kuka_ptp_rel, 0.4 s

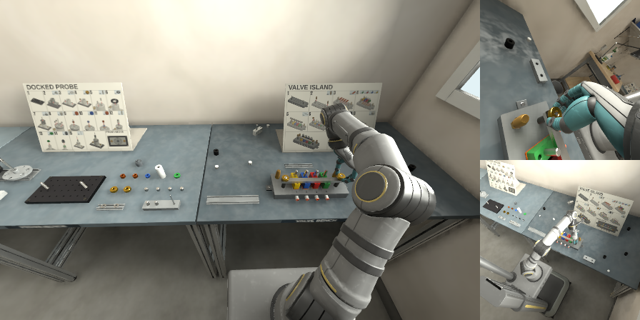R joints 48 34 44 75 -45 110 143, 413 -214 86, 0 0 -100, -87 -50 0, 18, tips 14 23 105, 18 53 106, 3 53 105. Torso joints 425. Base. Camera 23 155 551, 72 -2 -70, -3 -100 0

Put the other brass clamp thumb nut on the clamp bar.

PTP_REL {A1 -0.03, A2 0.04, A3 -0.03, A4 -0.06, A5 -0.01, A6 0.02, A7 -0.02}
GRIP(20.9)
SET_thumb({thumb_x 0.0, thumb_y -13.6, thumb_z 3.1})
SET_index({index_x 1.1, index_y 10.8, index_z 3.2})
SET_middle({middle_x 0.1, middle_y 4.7, middle_z 0.3})
